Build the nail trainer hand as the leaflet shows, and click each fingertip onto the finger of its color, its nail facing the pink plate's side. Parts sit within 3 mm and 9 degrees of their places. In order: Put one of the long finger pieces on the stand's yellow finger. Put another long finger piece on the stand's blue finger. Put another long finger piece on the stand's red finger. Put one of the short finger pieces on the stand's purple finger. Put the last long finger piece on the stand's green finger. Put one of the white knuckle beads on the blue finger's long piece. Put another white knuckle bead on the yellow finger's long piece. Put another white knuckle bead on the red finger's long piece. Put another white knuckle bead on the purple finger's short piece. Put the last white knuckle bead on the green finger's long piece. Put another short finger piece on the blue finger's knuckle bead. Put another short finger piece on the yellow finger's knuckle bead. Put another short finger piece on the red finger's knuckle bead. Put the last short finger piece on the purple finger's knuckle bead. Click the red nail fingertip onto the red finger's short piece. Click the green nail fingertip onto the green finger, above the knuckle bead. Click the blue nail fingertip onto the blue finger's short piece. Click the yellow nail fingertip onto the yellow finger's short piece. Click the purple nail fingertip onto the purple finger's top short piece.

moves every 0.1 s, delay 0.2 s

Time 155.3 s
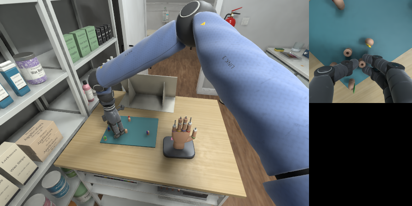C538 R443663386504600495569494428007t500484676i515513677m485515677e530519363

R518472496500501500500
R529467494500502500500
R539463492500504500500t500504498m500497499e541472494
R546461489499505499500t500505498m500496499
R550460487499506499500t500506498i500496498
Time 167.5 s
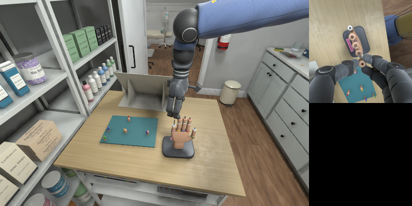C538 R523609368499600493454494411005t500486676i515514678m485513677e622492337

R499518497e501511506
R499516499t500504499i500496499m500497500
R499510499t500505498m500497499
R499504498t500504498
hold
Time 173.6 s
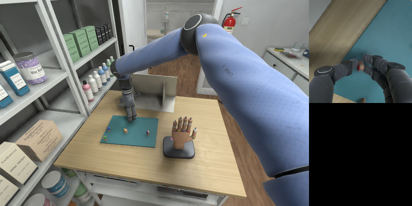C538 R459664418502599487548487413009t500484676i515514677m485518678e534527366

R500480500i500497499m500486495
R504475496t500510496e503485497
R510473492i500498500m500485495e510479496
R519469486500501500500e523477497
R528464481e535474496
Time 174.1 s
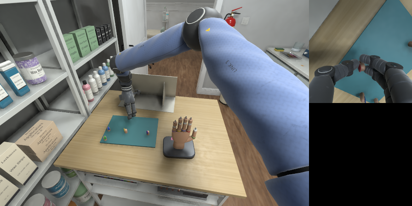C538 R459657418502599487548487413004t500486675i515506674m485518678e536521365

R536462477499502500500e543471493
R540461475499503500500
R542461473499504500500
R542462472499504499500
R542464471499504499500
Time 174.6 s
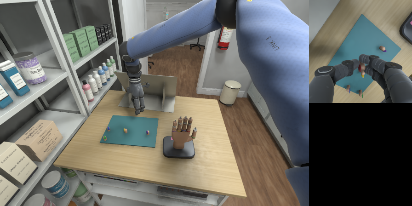C538 R476637408501599488545488411003t500486675i515505674m485518678e558504361

R543465471498504499500e548477481
R544466471498505499500e549477478
R544466470499505499500e548479476
R546468469499504499500e549482474
R548470470498504499500e550485471
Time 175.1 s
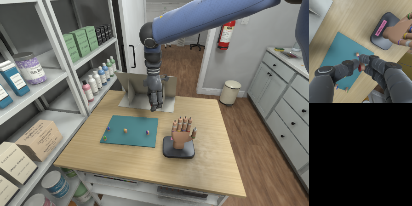C538 R500618393500599488537489408003t500486675i515505674m485518678e588489350

R547471470498504500500e549487469
R547473468499503499500t500509497m500484494
R544479470499502499500
R539486474
R530492481e527499480
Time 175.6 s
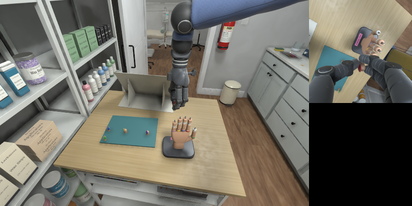C538 R526602376499599488530489405003t500486675i515505674m485518678e616480332

R520497487t500508497i500501501m500487496e516499487
R509498493t500507497i500502501m500488496
hold
R499499499t500506498i500502501m500488496
Rt500505498
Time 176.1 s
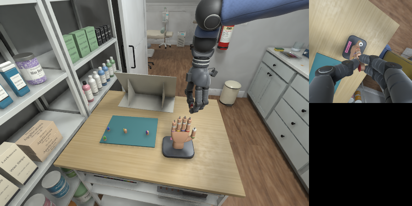C538 R541598367499599487530488405004t500486676i515506675m485518678e630479322

R500500499499501499500
R501506499498504500500t500505498i500501500m500489496
R501513500497507500500i500502500
R501515501498505500500t500505498
R500512500i500501500m500489496
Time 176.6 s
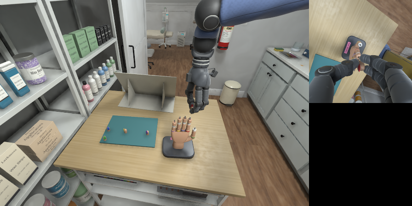C538 R541600367499599485527486405005t500485676i515508676m485518678e630480323

R499510498t500507498i500499500m500488496
R498508497t500508497i500498499m500487495
R498507497
R499508498t500507497i500499500m500489496
R499509499t500505498i500501501m500490497
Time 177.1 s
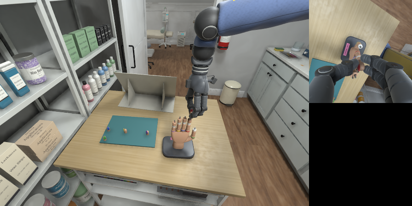C538 R542607367498599483523484404005t500485677i515508675m485517678e631485326

R499509499t500506498
Rt500507498i500499500m500487496
R500503499m500488496
R500503499
Rt500506498
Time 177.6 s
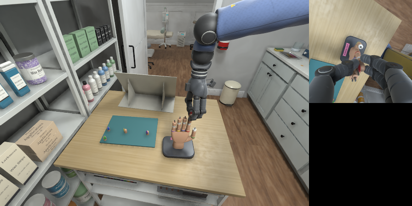C538 R541610368498599483523484404005t500486676i515508676m485518678e631487328

hold
Rt500505498i500501500m500489496
R500502499
R500500499t500504499e499499499
R500497499t500505498m500488496e499498499
Rt500507498i500499500m500485495e500499500
hold
Rm500487496
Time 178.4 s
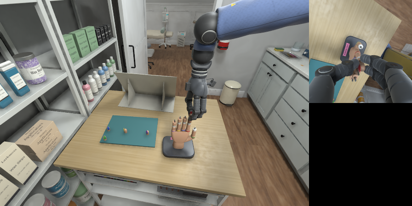C538 R541610367498599483523484404005t500485676i515508676m485518678e631486327

Rt500506498
Rt500504498m500491497
Rt500502499m500497499
Rt500499500i500501500m500501500
Rt500498500i500503500m500502500
Rt500497500i500504500m500503500
R499498499t500496500i500505500m500504499
Rt500493500i500510501m500506499
Ri500510502m500504500
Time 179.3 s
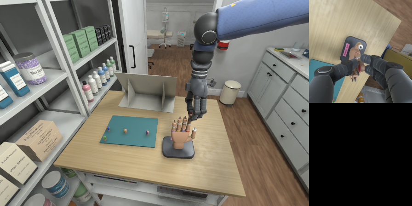C538 R542610367498599483523484404009t500483677i515509675m485521679e631486327

Ri500509502m500500501
Rm500497500
R499497499i500503501m500497500
R499489500
R499481500
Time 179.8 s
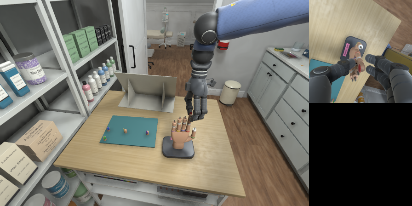C538 R542610367498599484523484404024t500476677i515521677m485524678e631486327

R498476499
R496477499
R486485500
R474494500e480495510
R459501503e468496519
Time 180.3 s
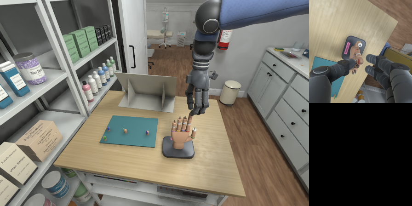C538 R541601368498599484523485404024t500476677i515522678m485522678e631482324

R448505506500501499500e461501527
R442509506e456505530
R441513505501501499500e453507530
R440516505e450510530
R440518505502501500500e449513528
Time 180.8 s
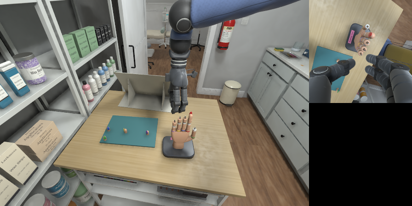C538 R518602370500599483522484404024t500476677i515522678m485522678e611480335

R441520504502501499500e447515526
R441521503502501499500e445517524
R441523504502501499500e445518521
R442524504502502499500e444519518
R442526504e444522516
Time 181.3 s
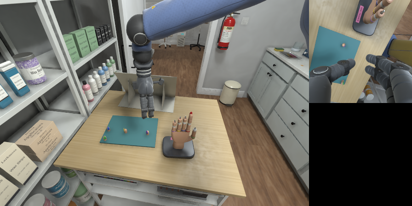C538 R486613373503599485520485403024t500476677i515522678m485522678e580486350

R444527503502501499500e444524514
R446530504502501499500e444527512
R447532506e445529509
R449535506502501500500e446531506
R452535505502501500500
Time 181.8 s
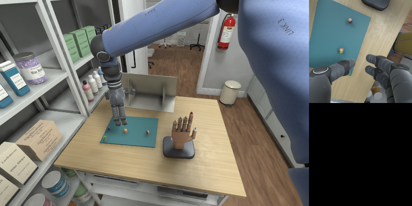C538 R455628376506599486517486402024t500476677i515522678m485522678e547497358

R458534504502501500500
R464531504
R473524502
R483516501
R492508500
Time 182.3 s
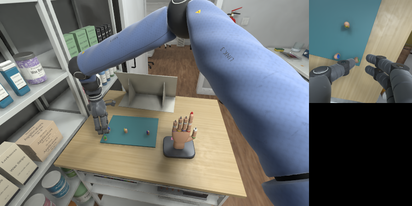C538 R430647379507599487515486402024t500476677i515522678m485522678e520514359

hold
hold
hold
hold
hold
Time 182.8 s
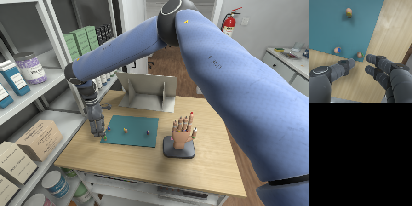C538 R426652380506599488515487402024t500476677i515522678m485522678e516518359

R500509500500502500500
R501519500500504500500
R501522499
R500518498
R500513497e495509501
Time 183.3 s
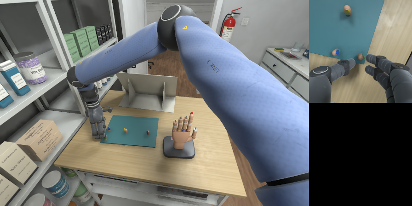C538 R426658380506599488512487402024t500476677i515522678m485522678e516521360

R500507498
R500503498
hold
hold
hold
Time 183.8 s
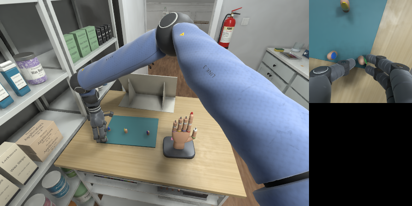C538 R426664379506599488512487402024t500476677i515522678m485522678e515526361

Rt500505500i500495500m500495500
hold
Rt500505500i500495500m500494500
Rt500505500i500495500m500494500
Rt500503499i500498499m500497499
Rt500507497i500494498m500495498
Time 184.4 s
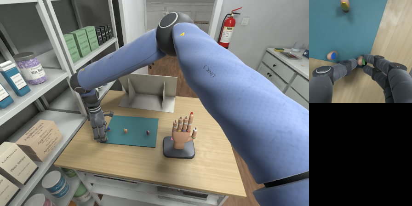C538 R426664379506599488512487402014t500481677i515518678m485517678e515526361

Rt500511495i500491496m500493496
Ri500490496m500493497
R500493499t500510496i500488496m500494498
R499483498
R504476497i500487495
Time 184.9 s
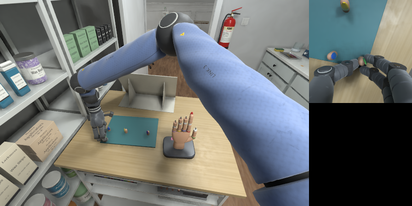C538 R426663379506599488512487402005t500486675i515517678m485508675e515526361

R512472497t500510497i500486495m500499500
R523467496500496500500i500485495m500499500
R534461494500492499500t500510496
R542456492499487499500i500484494m500499500e533458493
R546455492499481500500t500508496i500487495e536454489
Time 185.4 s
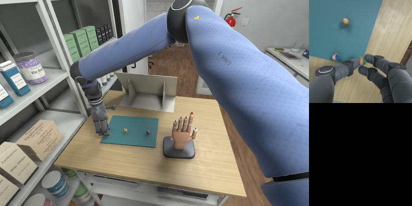C538 R434649378506599489516488402003t500486676i515518678m485505674e522516360

R549456493499476500500t500507498i500488496m500501501
R551458493499472499500t500506498m500502501
R551460494499468499500t500506498
R551460494499465499500t500505498i500489497m500502501e532453474
R551461493499463499500t500504499i500490497m500502501
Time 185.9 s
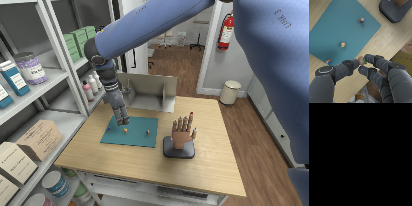C538 R460625375510599493556488418003t500486676i515518679m485506675e544490354

R552462492500461499500m500502501
R552464493500459499500t500503499i500491497m500502501
R552465493499459498500t500503499i500492497m500503501e537462464
R552467492499460498500t500502499i500493498m500503501e541465462
R553470491500461499500t500501499i500494498m500503501e548472462
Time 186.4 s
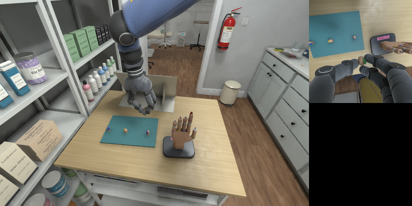C538 R489605372512599502597488477006t500485677i515517679m485508676e566465337

R555474491500463499500e553478461
R559476491499464499500t500503499i500493497m500501500e556484460
R560484491499467499500t500506498i500492497m500499499e559493463
R561495491500471499500t500508497i500491496m500497498e560502469
R556510491500475499500t500509497i500491497m500497499e561518484
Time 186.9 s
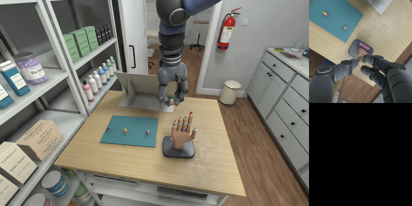C538 R521590368508599510587488548008t500483677i515516678m485511677e594449314

R545523493500481499500i500490496m500497499e556532500
R533535495500485499500t500508497i500489496
R520543496500489499500t500507497i500490496
R510542496500493499500t500506497
R504531496500496499500t500506498i500491497m500501501e513529521
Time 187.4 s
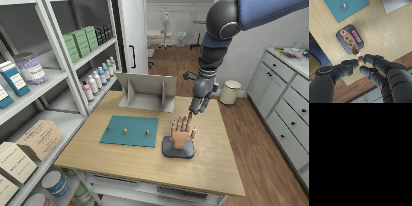C538 R546602364504599513562488578005t500485676i515517678m485508676e624460307

R501517497t500505498e514526516
R500507498t500506498i500490496e509516508
hold
Rt500506498i500491497
Rt500505498
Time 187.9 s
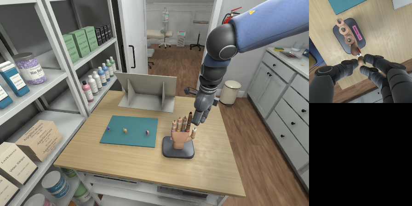C538 R549615363504599513558487581006t500484676i515517678m485509676e630472315

hold
R499499499
R498499499m500501500
hold
hold
